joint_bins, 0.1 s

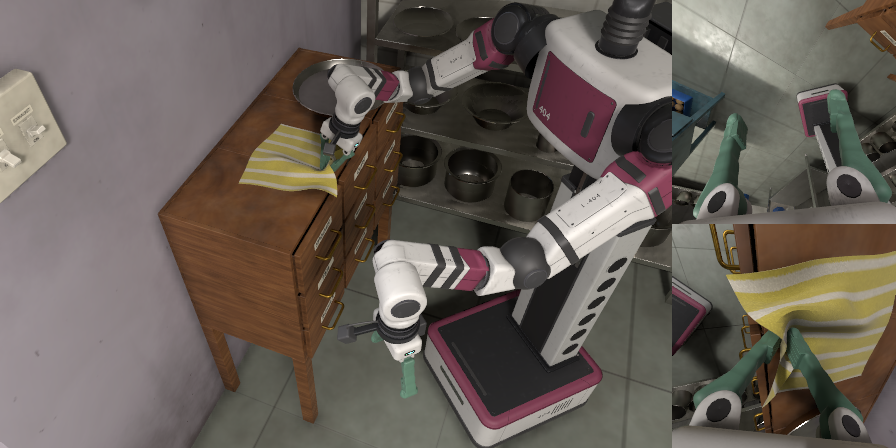R joints 22 38 100 -150 104 -21, 471 -318 925, 28 -14 -95, 47 -84 26, 2. L joints 52 6 62 11 -112 13, 562 212 935, 0 0 -100, 0 -100 0, 100. Torso joints 797. Camera 813 620 1818, -24 -63 -74, -92 38 -3

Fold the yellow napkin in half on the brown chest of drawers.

128 128 128 128 128 128 0 128 128 128 128 128 128 255 128
